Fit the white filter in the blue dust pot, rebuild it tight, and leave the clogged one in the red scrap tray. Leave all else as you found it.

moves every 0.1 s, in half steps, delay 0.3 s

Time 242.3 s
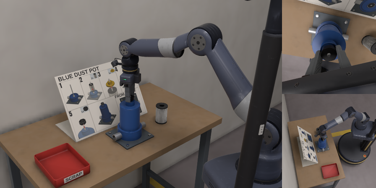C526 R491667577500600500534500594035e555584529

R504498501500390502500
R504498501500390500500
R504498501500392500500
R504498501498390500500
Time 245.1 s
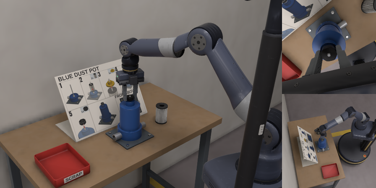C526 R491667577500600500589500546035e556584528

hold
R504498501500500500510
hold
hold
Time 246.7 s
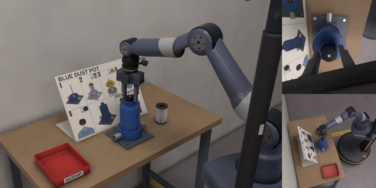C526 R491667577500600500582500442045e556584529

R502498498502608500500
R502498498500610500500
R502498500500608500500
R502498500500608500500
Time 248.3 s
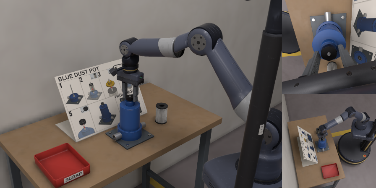C526 R491667577500600499427500568045e556584529

R502498498500608500500
R502498498500598500500
R502498498500558500500
R502498500500520500500
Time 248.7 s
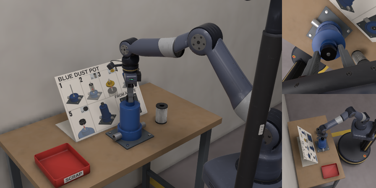C526 R491667577500600500499500600045e556584529

hold
R502498498502500500460
R502498498502498500460
R502498498500498500461
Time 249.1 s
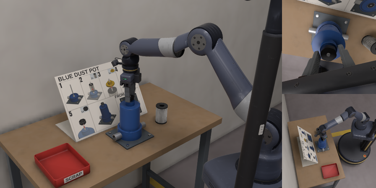C526 R491667577500600499536501593045e556584529

hold
R504498501500490500500
R504498501500450500500
R504498501500412500500
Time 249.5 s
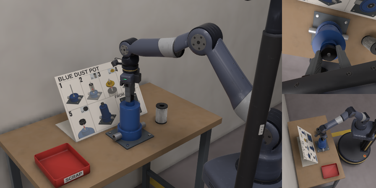C526 R491667577500600500535500594035e556584528

R504498501500394500500
R504498501498392500500
R504498501498390500500
R504498501498390500500
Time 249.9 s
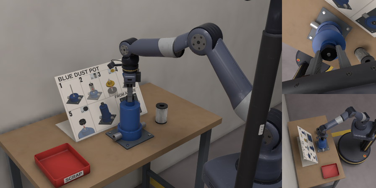C526 R491667577500600500491500600035e556584528

R504498501498392500500
R504498501498392500500
R504498501498390500500
R504498501498390500500
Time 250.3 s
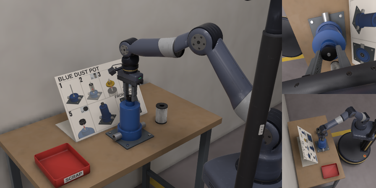C526 R491667577500600500421500561035e556584528

R504498501500390500500
R504498501500390500500
R504498501500390500500
R504498501500390500500
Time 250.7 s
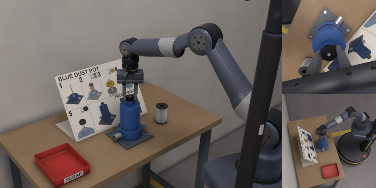C526 R491667577500600500401499485035e556584528

R504498501500392500500
R504498501500392500500
R504498501500388500500
R504498501500388500500
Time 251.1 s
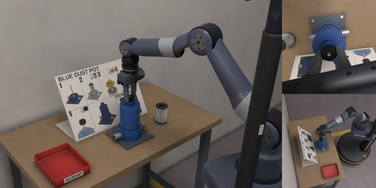C526 R490667577500600500443500418035e556584528

R504498501500392500500
R504498501500392500500
R504498501500390500500
R504498501498390500500
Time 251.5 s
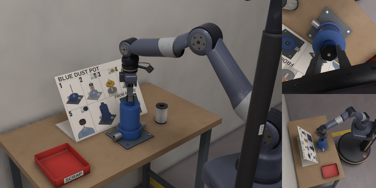C526 R490667577500600500522500402035e556584528

R504498501498388500500
R504498501500390500500
R504498501500392500500
R504498501500390500500
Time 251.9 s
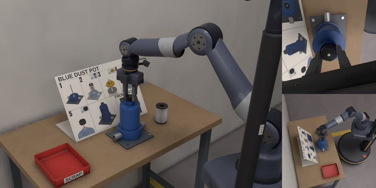C526 R490667577500600500586500449035e556584528

R504498501500390500500
R504498501500400500500
R504498501500440500500
R504498501500478500500
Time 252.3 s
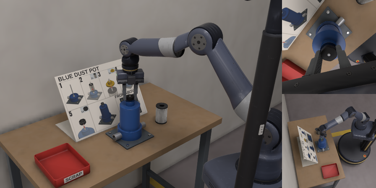C526 R491667577500600500596500527035e556583528

hold
hold
R504498501500500500510
hold
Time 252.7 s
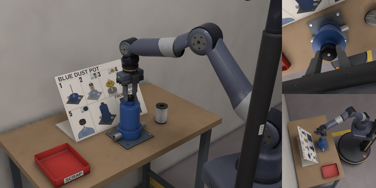C526 R491667577500600500579500561035e556583528

hold
hold
R502498498500510500500
R502498498500550500500
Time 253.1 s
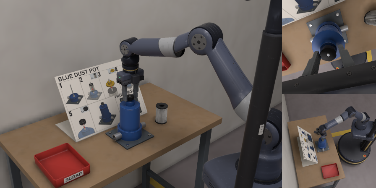C526 R491667577500600500579500561045e556583528

R502498498500590500500
R502498498500606500500
R502498500500608500500
R502498500500608500500
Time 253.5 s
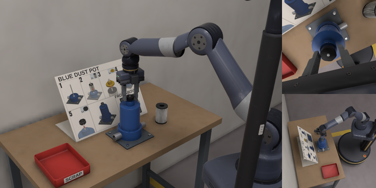C526 R491667577500600500592500539045e556583528

R502498498500608498500
R502498498500608498500
R502498498502608500500
R502498498502608500500
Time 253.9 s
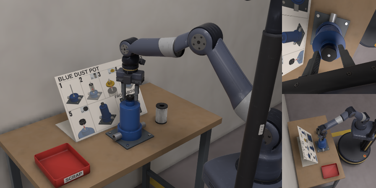C526 R491667577500600500591500460045e556584529

R502498498500608500500
R502500500500608500500
R502498500500608500500
R502498498500608500500
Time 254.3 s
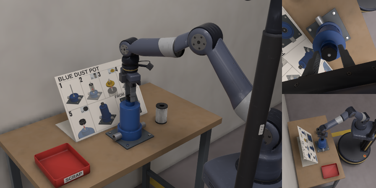C526 R491667577500600500533500405045e556584528

R502498498500608500500
R502498498500608500500
R502498498502608500500
R504498499502608500500
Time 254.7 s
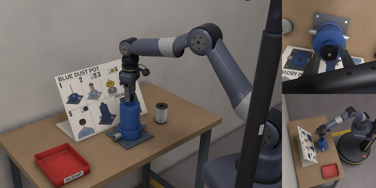C526 R491667577500600500454500411045e556584529

R502498498500608500500
R502498500500608500500
R502498500500608500500
R502498498500608500500
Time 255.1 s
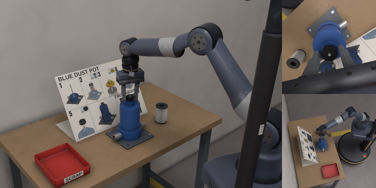C526 R491667577500600500404500473045e556583528

R502498498500608500500
R502498498502608500500
R502498498502608500500
R502498498500608500500
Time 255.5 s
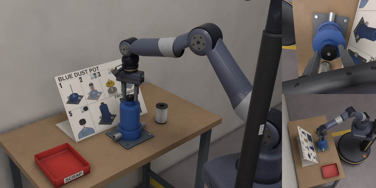C526 R491667577500600500415500552045e556584529

R502498498500608500500
R502498500500608500500
R502498498502598500500
R504498499502558500500
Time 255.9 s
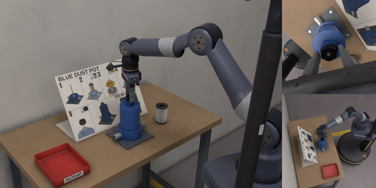C526 R491667577500600500479500598045e556584528

R502498498500520500500
hold
R502498500500498500460
R502498498500498500460
